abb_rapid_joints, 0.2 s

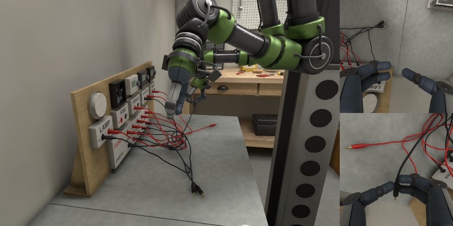R joints 1 -24 113 -19 -102 -44, 317 -241 915, 28 14 -95, 70 65 30, 5, tips 0 -11 128, 12 11 130, -12 10 131. L joints 28 -24 137 -29 -83 -117, 315 389 1075, 22 0 -97, 0 100 0, 20, tips 0 19 129, 12 -18 130, -12 -18 130. Torso joints 809. Base. Camera 225 874 1252, 18 -93 -33, -98 -18 -2
T_ROB_R: MoveAbsJ [1.2,-23.9,112.7,-19.1,-102.2,-43.6], vmax, fine, tool0;
T_ROB_R: g_MoveTo 4.9;
T_ROB_R: Set_thumb [0.0,-11.3,127.8];
T_ROB_R: Set_index [11.5,11.3,130.4];
T_ROB_R: Set_middle [-11.5,10.3,130.8];
T_ROB_L: MoveAbsJ [27.8,-24.4,137.4,-29.5,-83.1,-117.3], vmax, fine, tool0;
T_ROB_L: g_MoveTo 20.4;
T_ROB_L: Set_thumb [0.0,19.4,129.2];
T_ROB_L: Set_index [11.5,-18.0,130.5];
T_ROB_L: Set_middle [-11.5,-18.3,130.5];
Set_torso [809.0];
Set_base [0.0,0.0,0.0];

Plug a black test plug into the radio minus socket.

T_ROB_R: MoveAbsJ [0.9,-24.0,112.8,-19.3,-102.0,-43.0], vmax, fine, tool0;
T_ROB_R: g_MoveTo 0.0;
T_ROB_R: Set_thumb [0.0,-2.1,122.7];
T_ROB_R: Set_index [11.5,3.6,126.6];
T_ROB_R: Set_middle [-11.5,1.1,126.1];
T_ROB_L: Set_index [11.5,-18.5,130.2];
T_ROB_L: Set_middle [-11.5,-18.9,130.3];
